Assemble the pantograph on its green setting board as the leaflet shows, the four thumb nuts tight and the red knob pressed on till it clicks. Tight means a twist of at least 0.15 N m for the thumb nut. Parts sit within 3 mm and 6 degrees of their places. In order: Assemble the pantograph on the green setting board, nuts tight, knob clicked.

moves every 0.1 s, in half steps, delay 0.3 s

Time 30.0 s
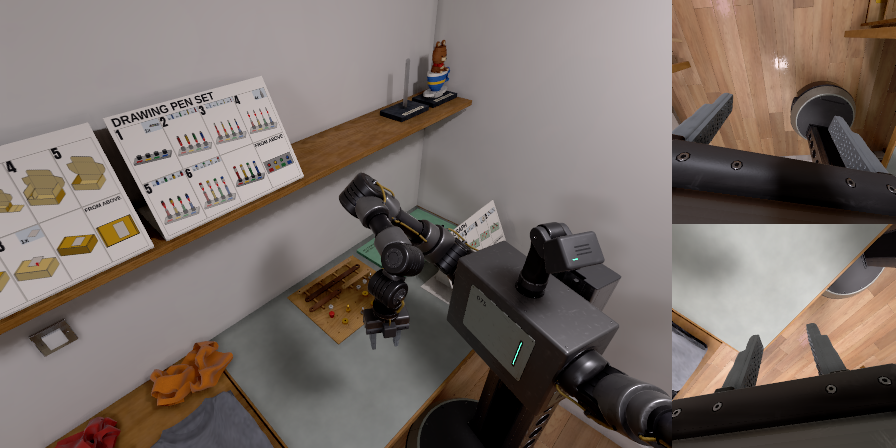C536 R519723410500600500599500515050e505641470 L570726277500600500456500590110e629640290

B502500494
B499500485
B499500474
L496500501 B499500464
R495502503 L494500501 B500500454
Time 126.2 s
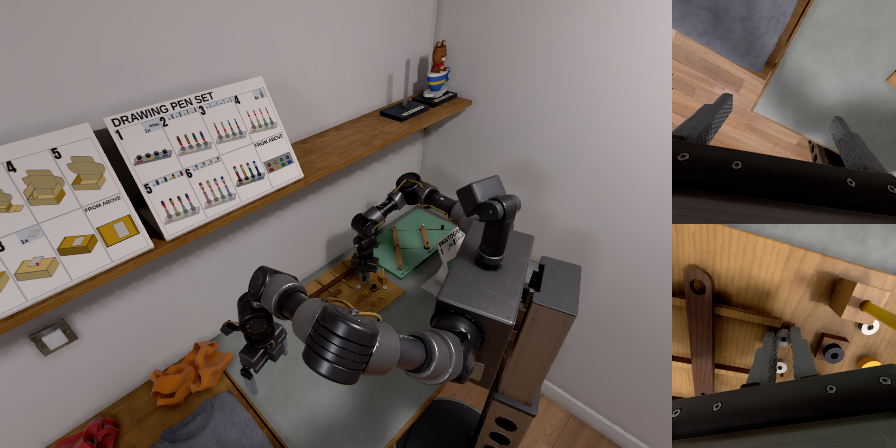C536 R518796547500600500593500464017e564697574 L450713387500600500549500587110e496628346

R504446520500502500500
R508446533500504500500
R513450549500506500500
R518454563500508500500
R525462575500510500500
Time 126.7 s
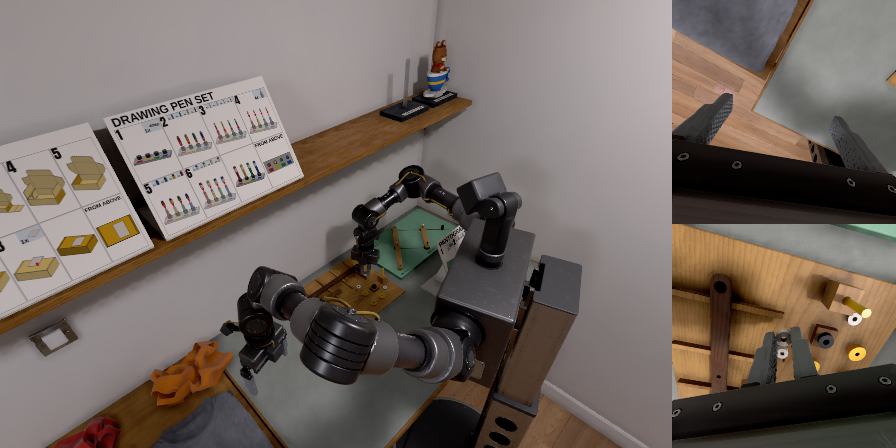C536 R519784550500600500593500463017e568690576 L450713387500600500549500587110e496627345

R531470585500510500500
R541482592500512500500e561480526
R548488597500512500500
R553492600500512500500
R554492603501512498500
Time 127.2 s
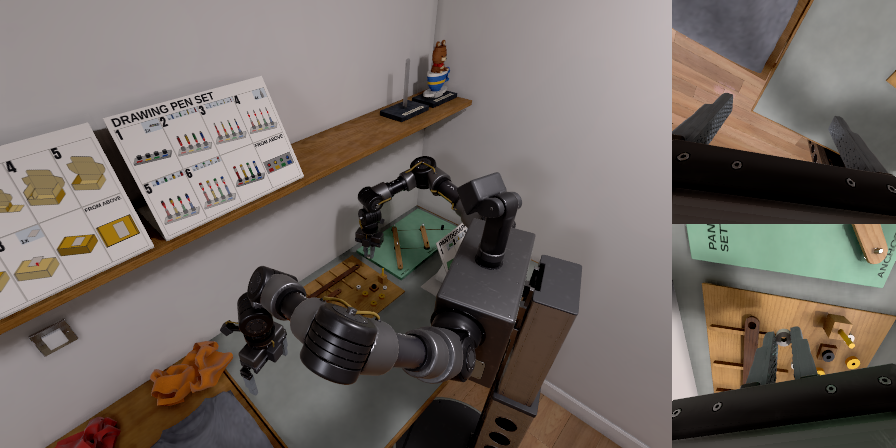C536 R525776569500600500590500456017e580684582 L450713387500600500549500587110e496628345

R557496605501514498500
R557496605502514501500
R557494605502514501500
R558496603502512501500
R556496602501512498500e529496505
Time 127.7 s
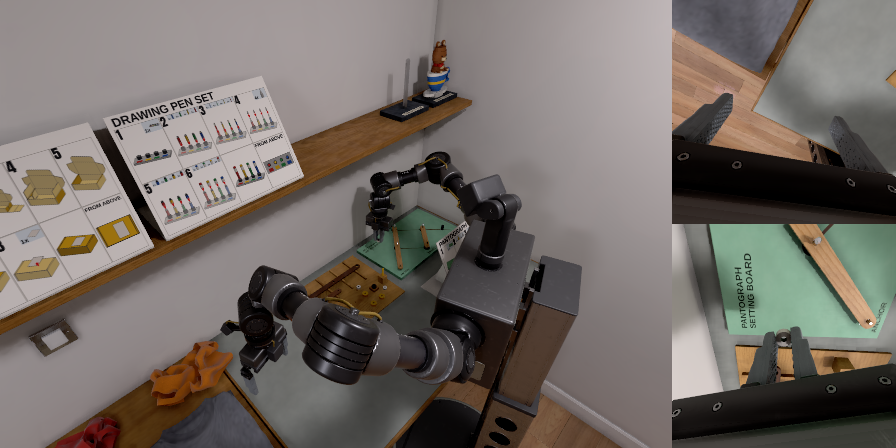C536 R539774594500600500584500447017e595683587 L450713387500600500549500587110e496628345

R555498601501512498500
R548496596500512500500
R549498589502510501500
R542500577502508501500
R533504563
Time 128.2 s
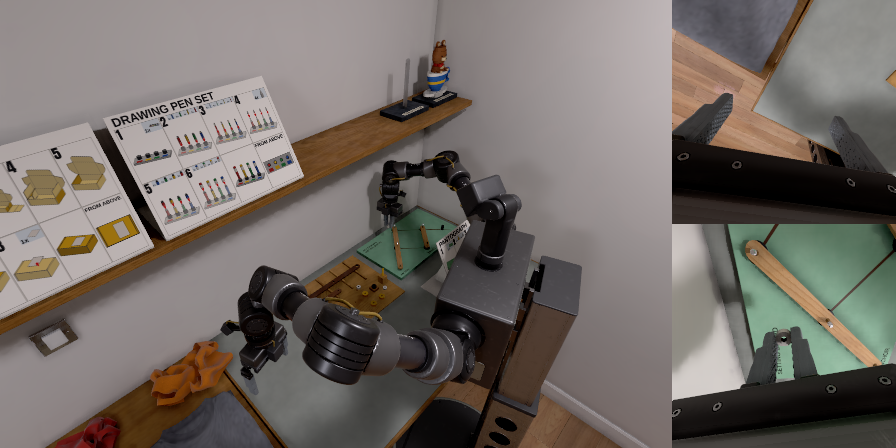C536 R552773618500600499579499438017e601684589 L450713387500600500549500587110e496628346

R522510546
R513516531
R507518517
R503516508
R501514503
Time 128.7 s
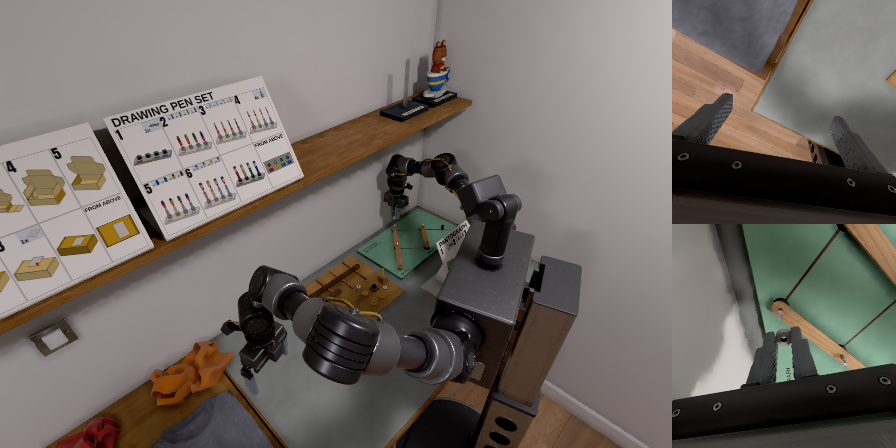C536 R560775633500600500576500435017e599687588 L450713387500600500549500587110e496628346

R500508500
hold
hold
hold
R501502498
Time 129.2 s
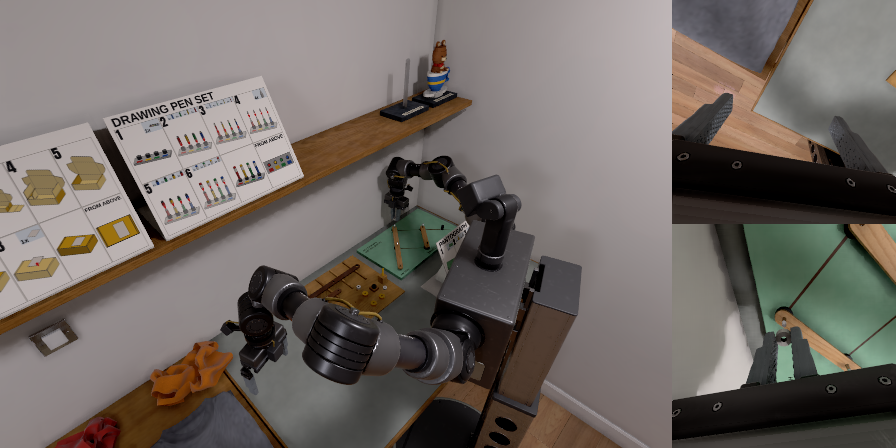C536 R560778634500600500576500435017e598689588 L450713387500600500549500587110e496628346

hold
R500506500
R498508499
R498512499
R498512499
R500512500
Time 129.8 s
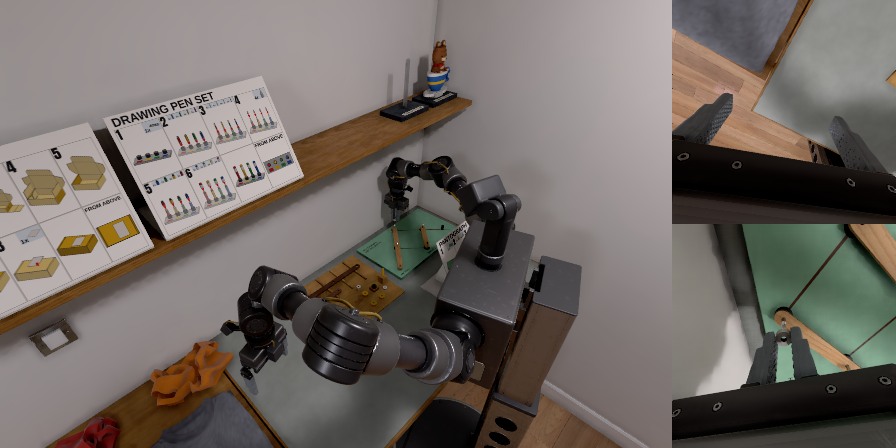C536 R560779633500600500576500435017e598689588 L450713387500600500549500587110e496628346

R500510500
R500510500
R500512500
R500512500
R500512500
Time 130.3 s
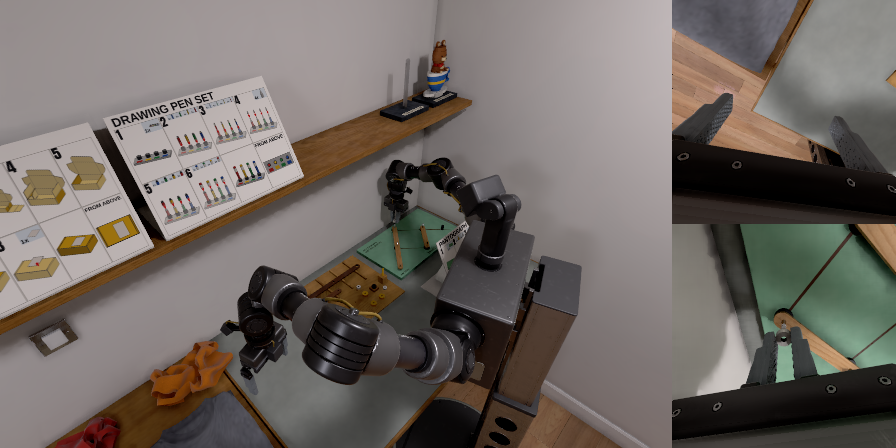C536 R560782633500600500576500435017e597691588 L450713387500600500549500587110e496628346

R500508500
R500508500
R500506500
R500506500
R500506500
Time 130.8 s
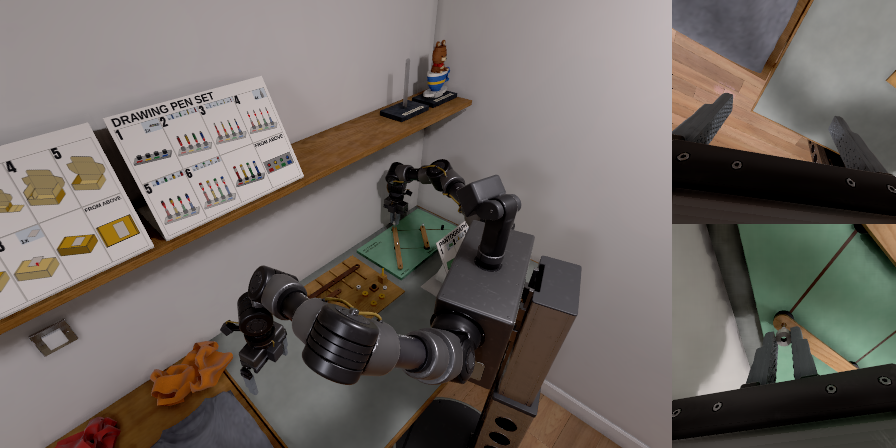C536 R560784633500600500576500435017e597693588 L450713387500600500549500587110e496628346

R501506498
R501508498
R500508500
R500510500
R500510500
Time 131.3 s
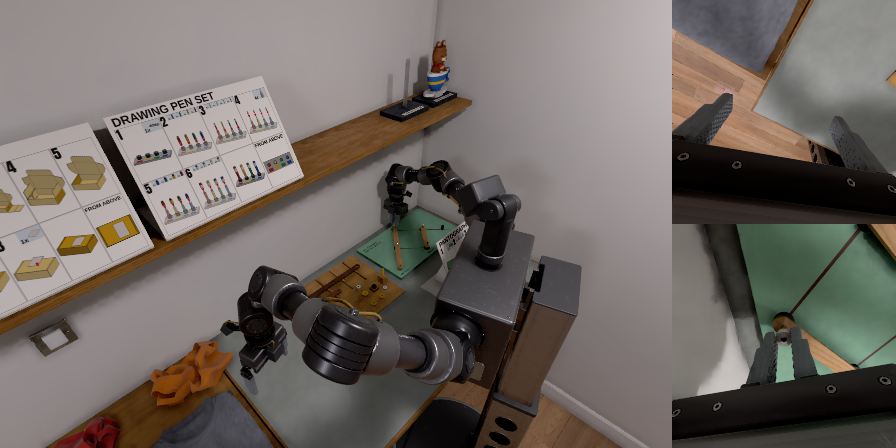C536 R560786633500600500576500435017e596694588 L450713387500600500549500587110e496628346

R500512500
R500512500
R500512500
R500510500
R500508500
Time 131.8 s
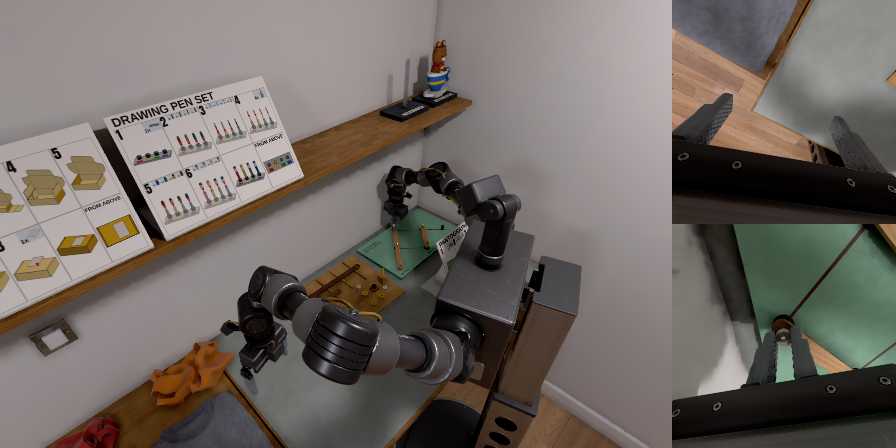C536 R560789633500600500576500435017e596696588 L450713387500600500549500587110e496628346

R500506500
R500506500
hold
hold
R500500500
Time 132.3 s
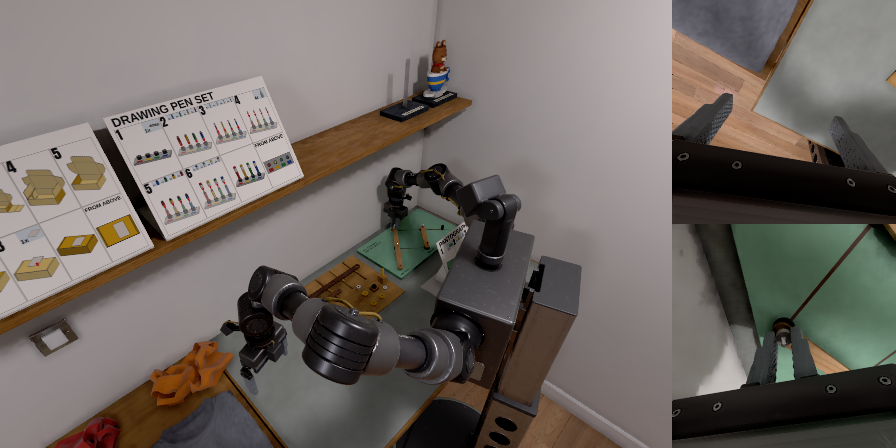C536 R560791633500600500576500435017e595697588 L450713387500600500549500587110e496628346

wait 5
R500500500500500500514
R500500500500500500509
hold
hold
hold
hold
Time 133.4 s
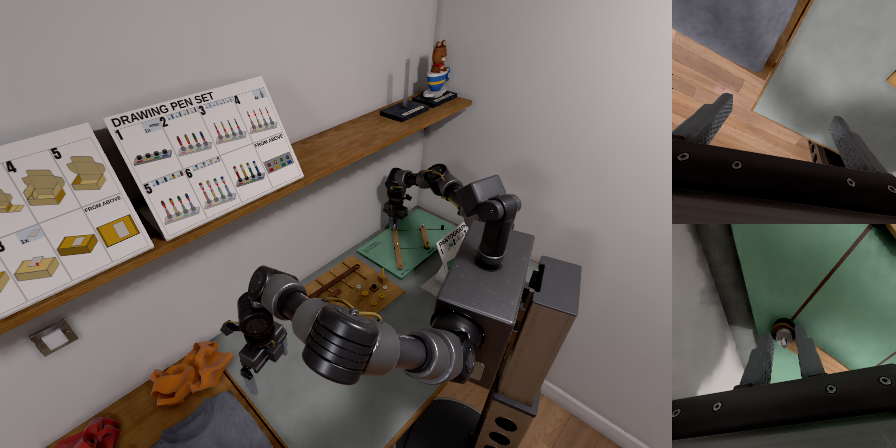C536 R560791633500600500576500435026e595697588 L450713387500600500549500587110e496628346

R501494498
R501488498
R499478497
R498470495
R494460486
R487458471
R478460454
R474466436
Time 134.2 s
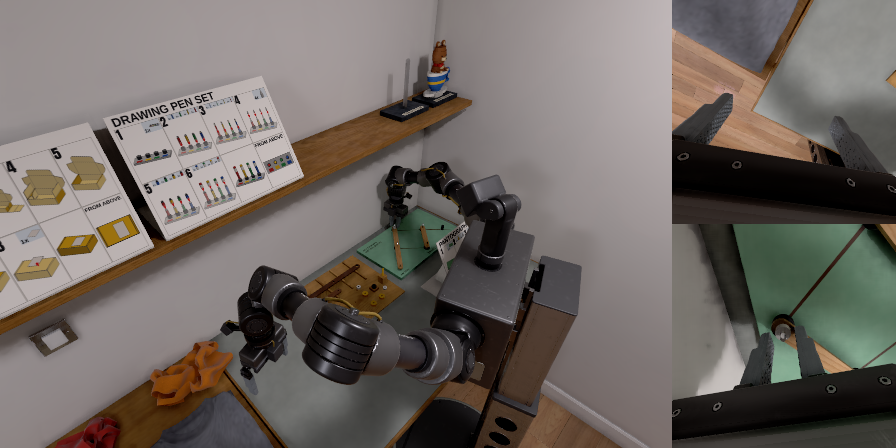C536 R559786633500600500576500435026e597693588 L450713387500600500549500587110e496628346

R466474420
R459482412500502500500
R453490405
R449494401498502499500e484492496
R448498398498502499500
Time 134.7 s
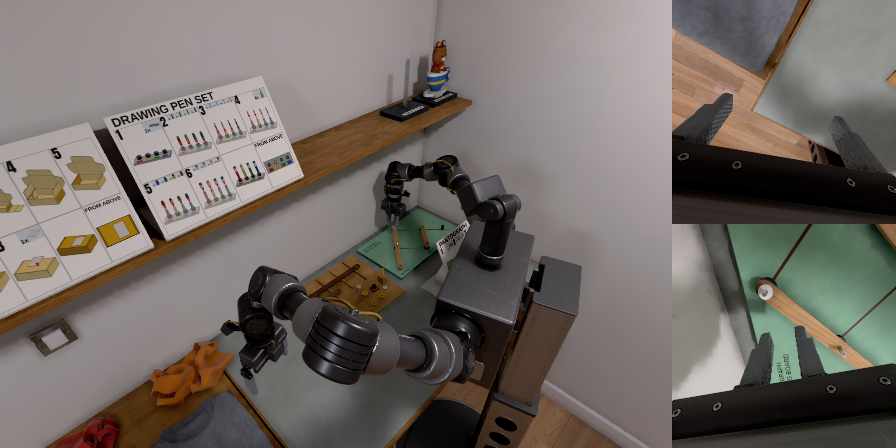C536 R553778619500600501576501435026e603688589 L450713387500600500549500587110e496628346

R446500397498504499500
R445502395e448486488
R445504395
R445502395500502500500
R447504395500504500500e437500478
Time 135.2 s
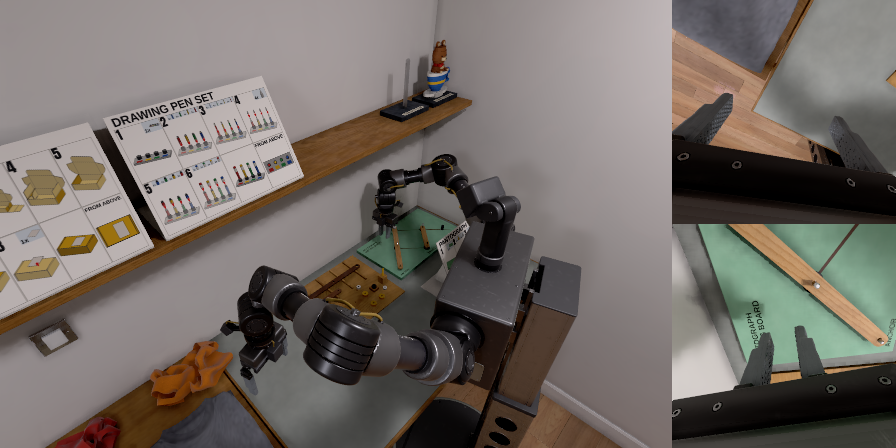C536 R541777594500600501575500433026e596687588 L450713387500600500549500587110e497628346

R446500397499504502500
R446502397497504501500
R446500397e424500464
R447504395498502499500e417486456
R450506403500502500500
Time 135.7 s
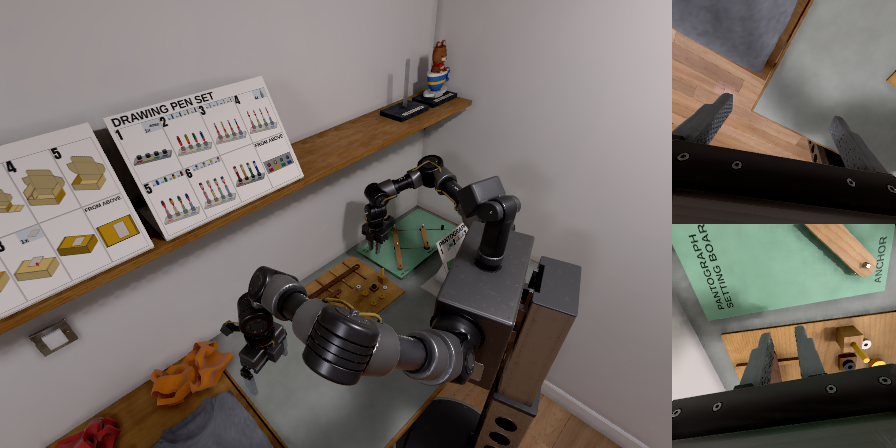C536 R528778569500600501573501431026e580686582 L450713387500600500549500587110e497629346

R455512411500502500500
R464520428e446512464
R472526448
R481530466
R487532478
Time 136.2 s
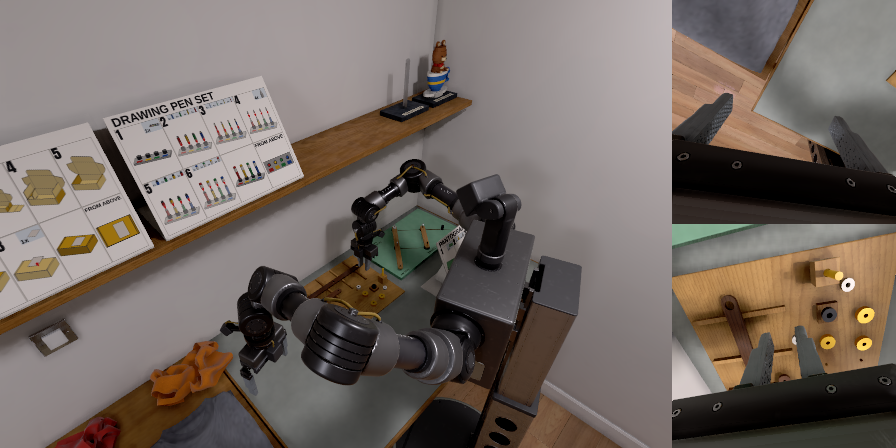C536 R515780546500600501571500430026e562686572 L450713387500600500549500587110e496628346

R492530489
R497526496
R500516500
R502512501
hold
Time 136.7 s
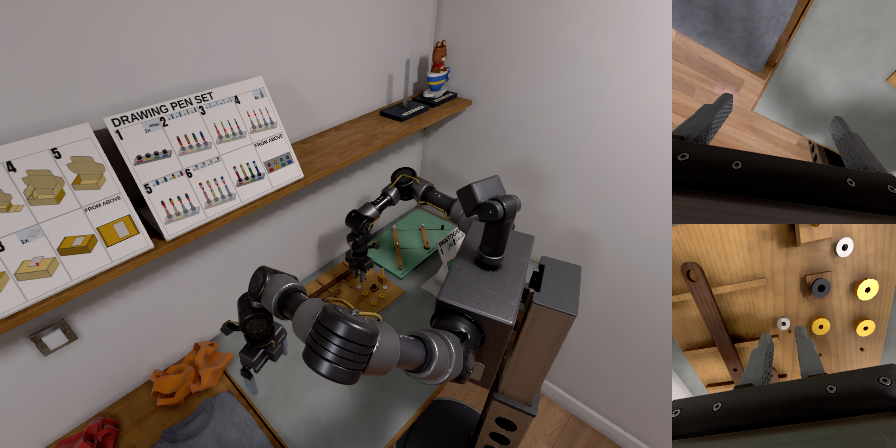C536 R511787539500600500571500430026e557691568 L450713387500600500549500587110e496628346

R500502500
hold
hold
hold
R500502500
R500506500
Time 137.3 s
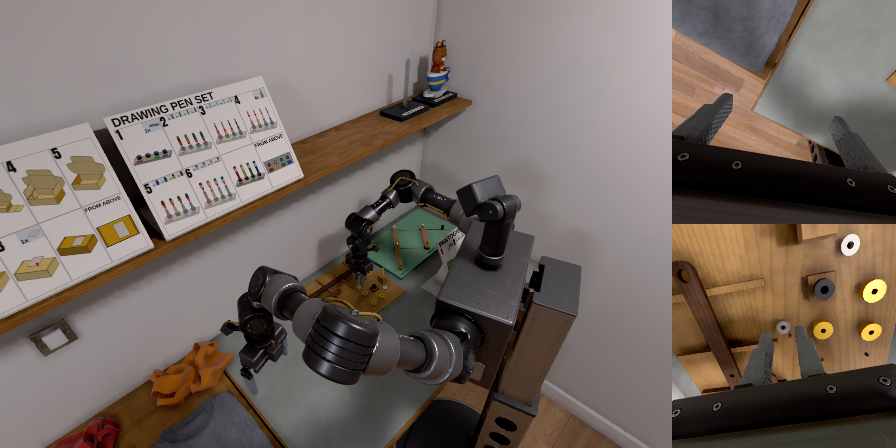C536 R512789539500600500571500430026e557692568 L450713387500600500549500587110e496628346

R500510500
R500512500
R500512500
R500512500
R500512500
R500514500
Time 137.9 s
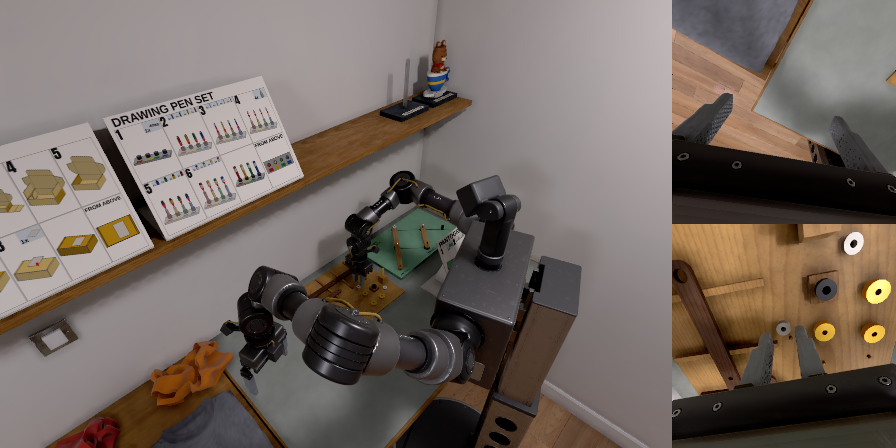C536 R511791539500600500571500430026e556693568 L450713387500600500549500587110e496628346

R500514500
R500512500
R500512500
R500512500
R500512500500502500500
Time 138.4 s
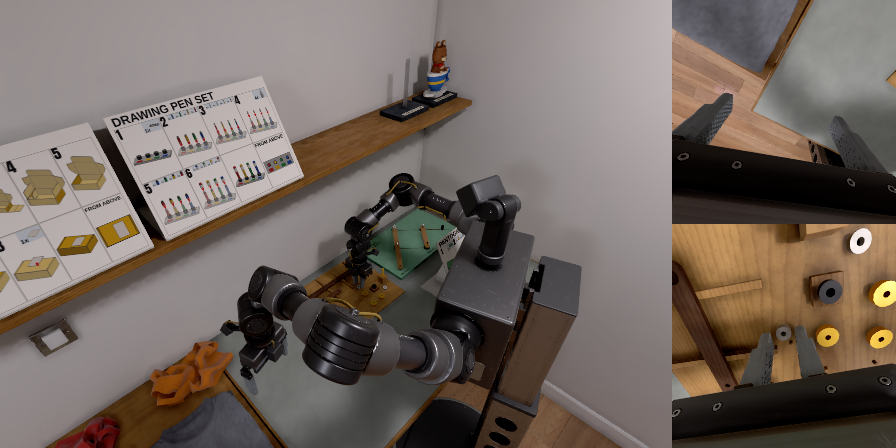C536 R511794539500600500571500430026e556696567 L450713387500600500549500587110e496628346

R500510500
R500508500
hold
hold
R500500500
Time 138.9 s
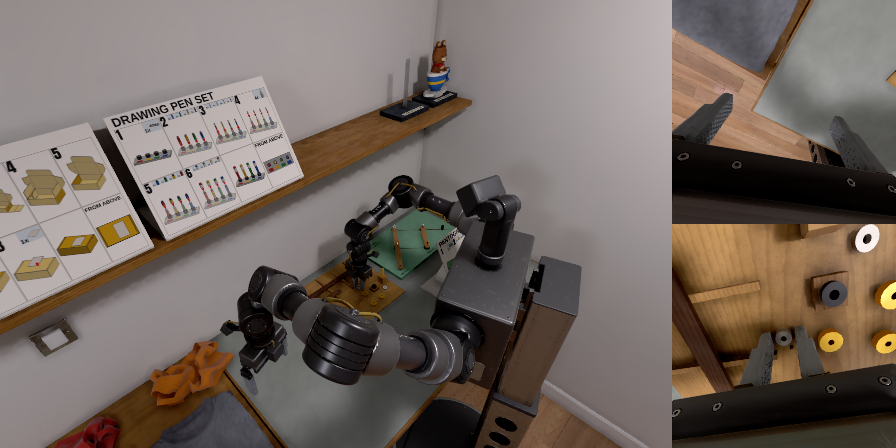C536 R511797539500600500571500429026e556698567 L450713387500600500549500587110e496628346

hold
hold
R500500500500500500474
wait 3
R500498500
R500492500
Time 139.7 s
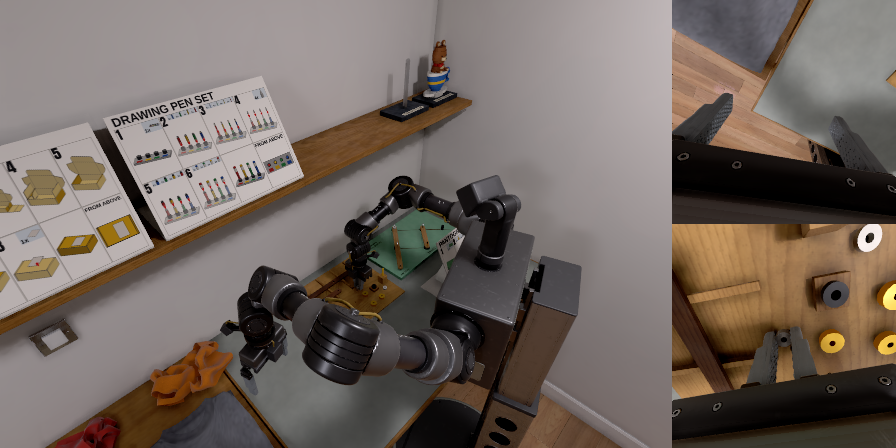C536 R511797539500600500571500429016e556698567 L450713387500600500549500587110e496628346

R500484500
R500476500
R502466501
R504458504e507466508
R510452512
R516450521
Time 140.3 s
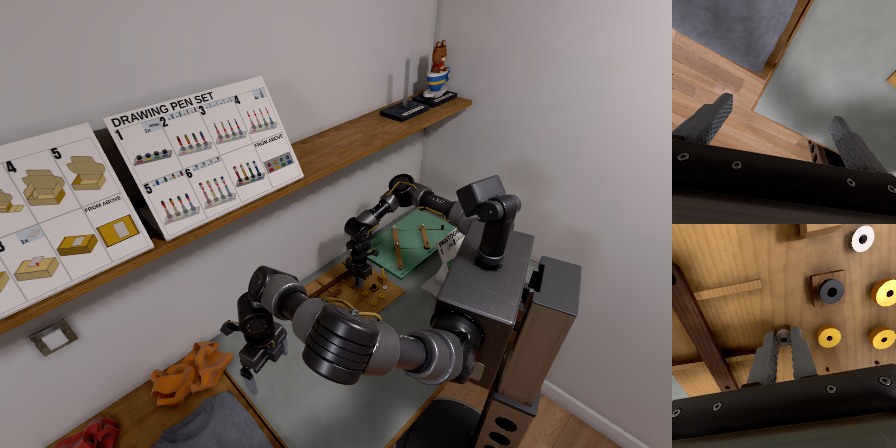C536 R511793539500600500571500429016e556695568 L450713387500600500549500587110e496628346

R523452534
R530454546
R539460555
R547464563
R556472571500498500500e572476540
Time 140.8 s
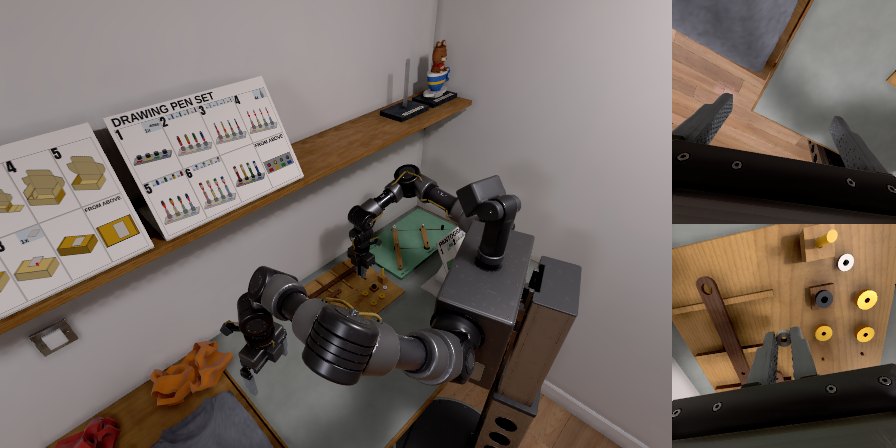C536 R515781545500600500571500429016e563686573 L450713387500600500549500587110e496628346

R561480575
R568488579
R573494581500498500500
R576496585
R579498584501498498500e589496527
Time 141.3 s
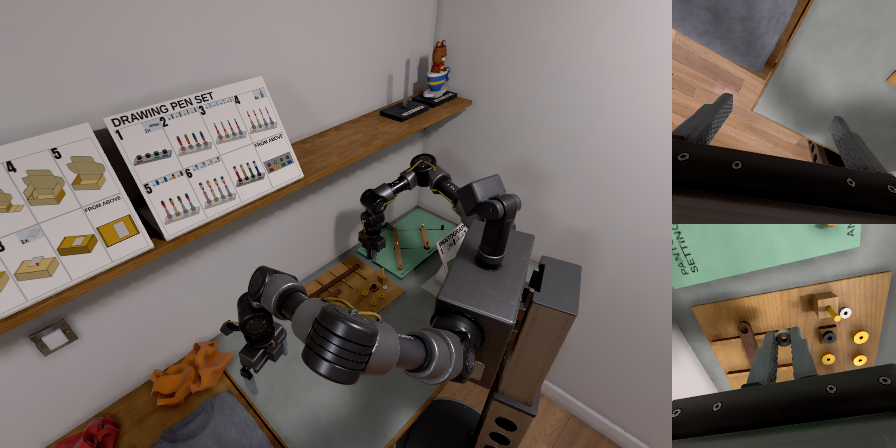C536 R529775562500600500572500430016e581682582 L450713387500600500549500587110e496628345

R580496582501498498500
R580496582
R577496583500498500500
R578498586500496500500
R576498585e578502505
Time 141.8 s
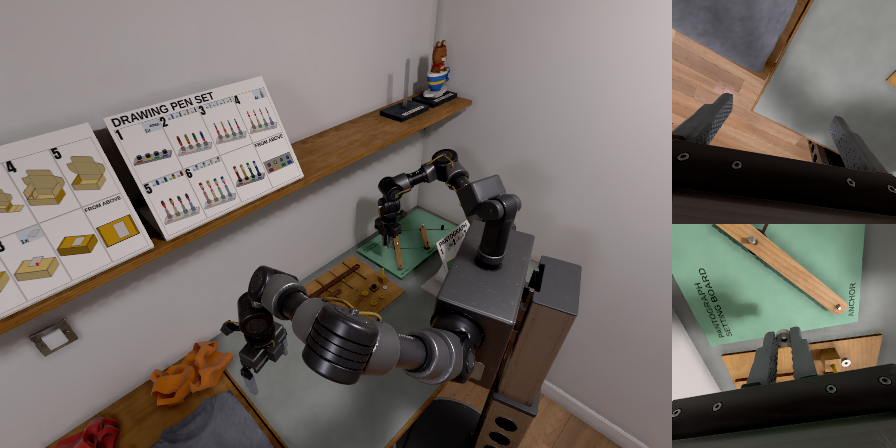C536 R548774582500600500573500432016e603682589 L450713387500600500549500587110e496628346

R579498584
R580496582501498498500
R581496585
R578498586501498498500
R578500586502498501500e542504496
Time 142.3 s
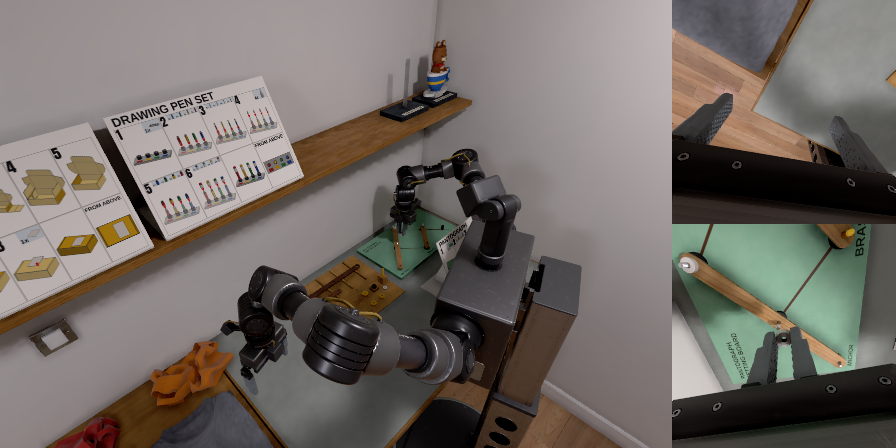C536 R567774603500600499574500433016e622683590 L450713387500600500549500587110e496628346

R575500582
R569498577502498501500
R560500568501498498500
R552504557
R539510544
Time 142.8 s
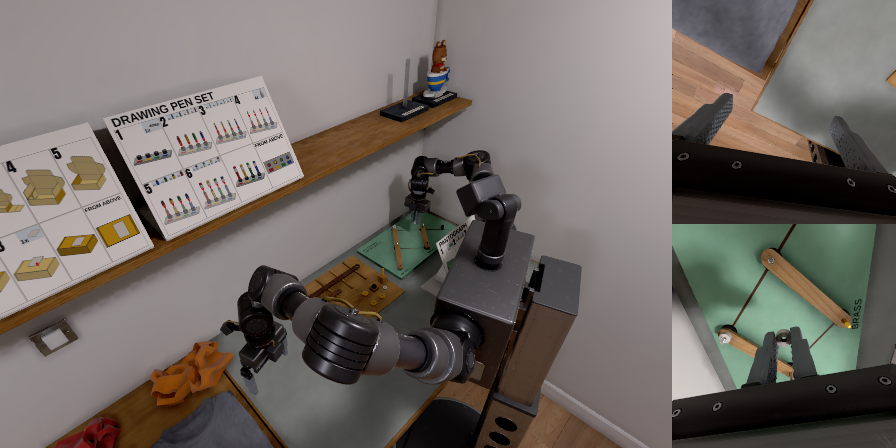C536 R586773623499600499576500435016e632685589 L450713387500600500549500587110e496628346

R528512529
R516514517
R509516509
R503514504
R499510502
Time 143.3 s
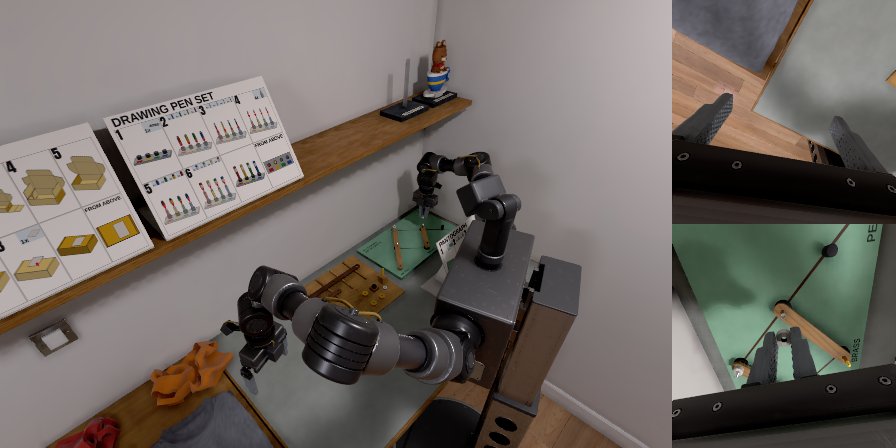C536 R595776633500600500576499435016e632686590 L450713387500600500549500587110e496628345

R497506501
hold
hold
hold
hold
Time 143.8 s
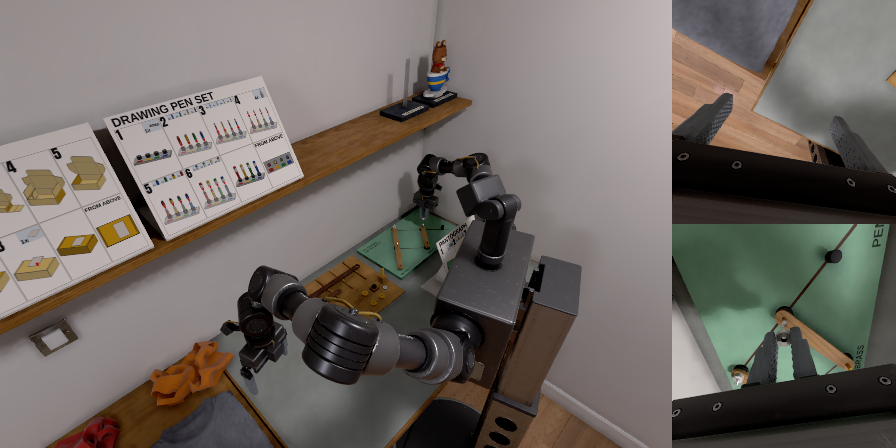C536 R595778634500600500576500435016e631687590 L450713387500600500549500587110e496628346

R501502498
R501506498
R502510501
R502512501
R500512500
R500512500
R500512500
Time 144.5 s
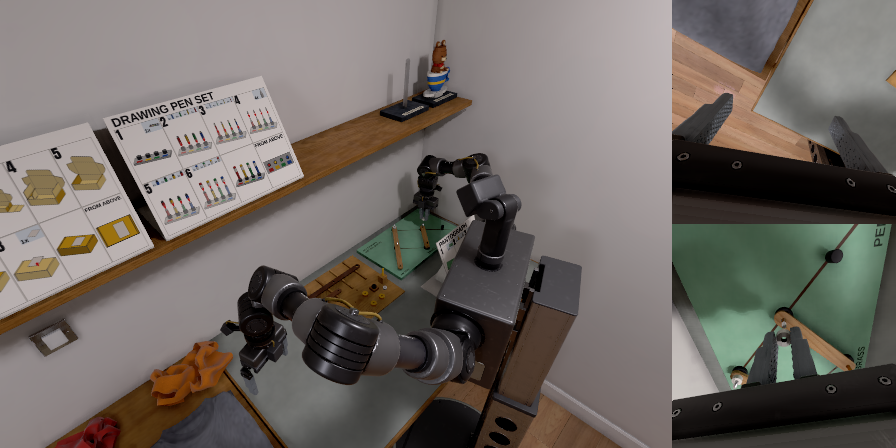C536 R595780634501600500576499435016e631688590 L450713387500600500549500587110e496628346

R501512498
R501512498e502514501
R500512500
R502510501
R500508500
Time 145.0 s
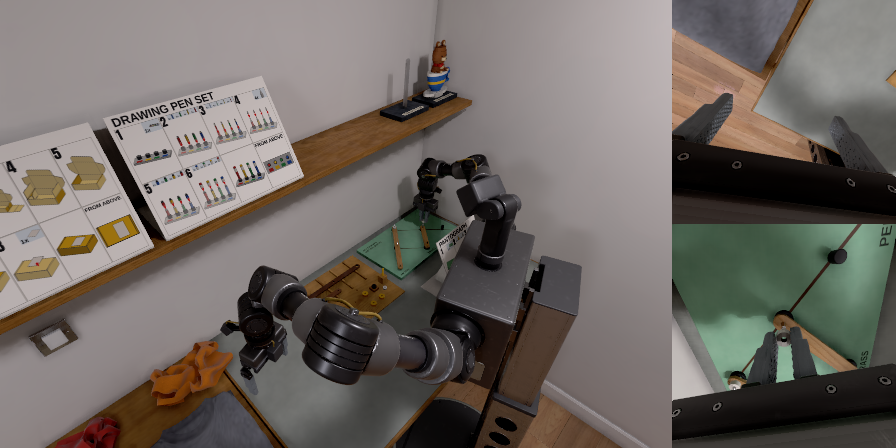C536 R595783633501600500576500435016e631690590 L450713387500600500549500587110e496628346

R498506499
R498506499
R500506500
R500506500
R500508500
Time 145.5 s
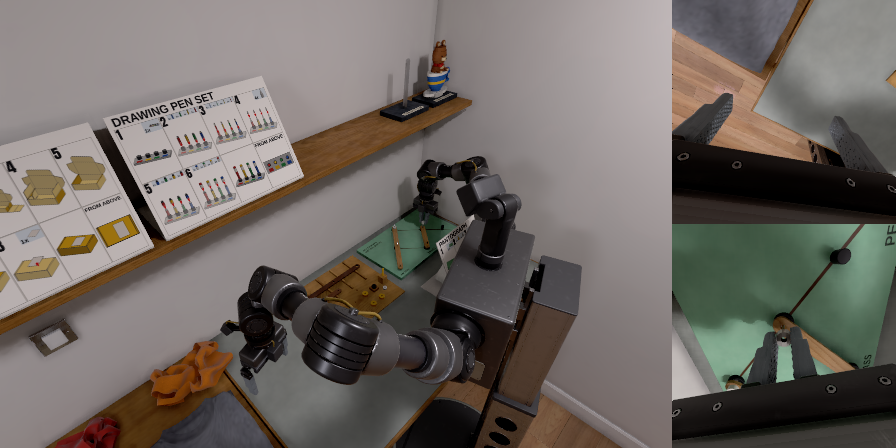C536 R595785633501600500576499435016e630691590 L450713387500600500549500587110e496628345

R500510500
R501512498
R501512498
R500512500
R502512501
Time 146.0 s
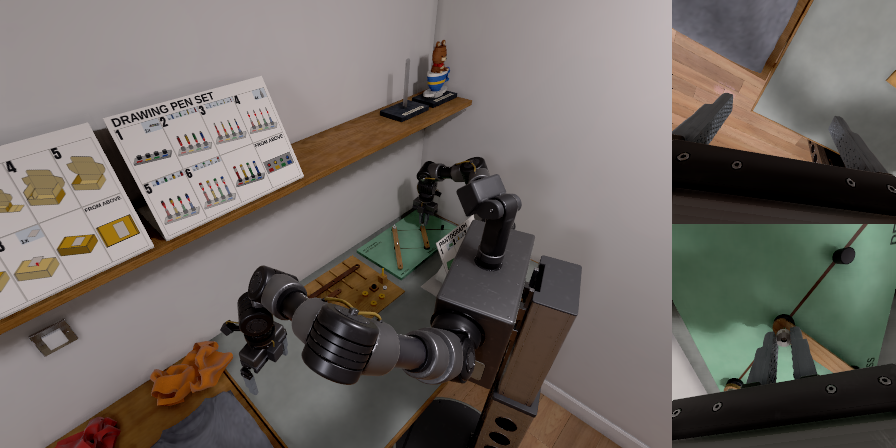C536 R595787633501600500576499435016e630692590 L450713387500600500549500587110e496628345

R500510500
R500510500
R500508500
R500506500
R500504500
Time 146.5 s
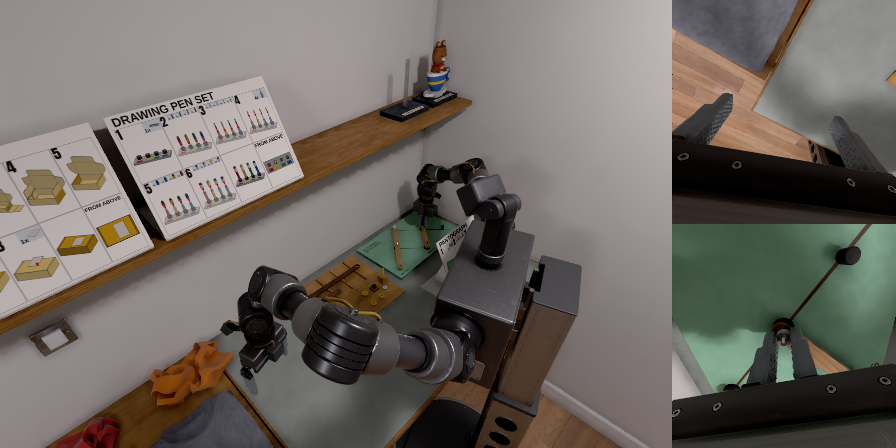C536 R595790633501600500576499435016e629693590 L450713387500600500549500587110e496628345

Re507508499
hold
hold
hold
R500500500500500500514
